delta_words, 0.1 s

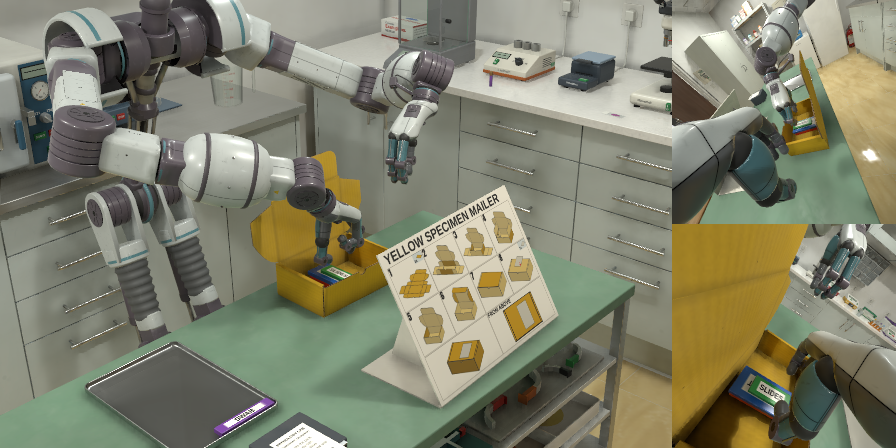R -14 942 1838, 0 100 0, 70 0 71, 30, tips 24 23 135, 24 93 137, 9 54 93. L 139 822 2044, -4 100 -8, 42 9 91, 44, tips 21 -26 153, 30 -90 155, 6 -90 154. Base. Camera 1905, -1 42 91, 100 2 0

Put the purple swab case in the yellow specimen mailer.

R left 7 up 25 near 17 cw 1 open 4t499497505i499504504m500500500 L right 0 open 1t500500500i500500500m500500500 B500500500
